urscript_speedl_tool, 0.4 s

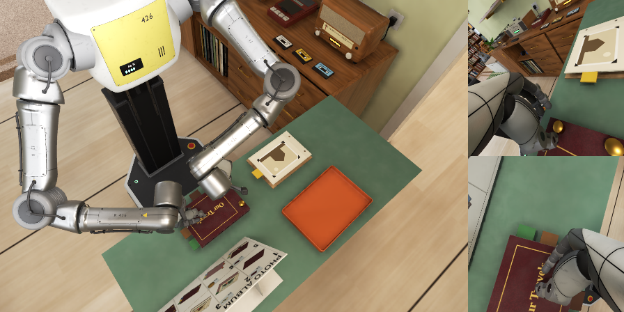R -107 1056 346, 67 70 23, -66 71 -24, 9, tips 15 31 134, 17 66 134, 7 47 80, -11 44 72. L -17 1032 479, 0 100 0, -9 0 -100, 41, tips 14 -22 134, 25 -80 135, 6 -79 135, -11 -43 72. Base. Camera 1108, 1 87 49, 100 -1 0

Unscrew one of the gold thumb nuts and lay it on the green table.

speedl(in_tool([0.000, 0.000, 0.000, 0.00, 0.00, 0.00]), a=5) # right
rq_move(210) # right
set_thumb([0.000, 0.000, 0.000]) # right
set_index([0.000, 0.007, -0.002]) # right
set_middle([0.000, 0.000, 0.000]) # right
set_ring([0.000, 0.000, 0.000]) # right
speedl(in_tool([0.004, 0.008, 0.038, 0.00, 0.00, 0.00]), a=5) # left
rq_move(154) # left
set_thumb([0.000, 0.000, 0.000]) # left
set_index([0.000, 0.000, 0.000]) # left
set_middle([0.000, 0.000, 0.000]) # left
set_ring([0.000, 0.000, 0.000]) # left
set_base([0.000, 0.000, 0.000])
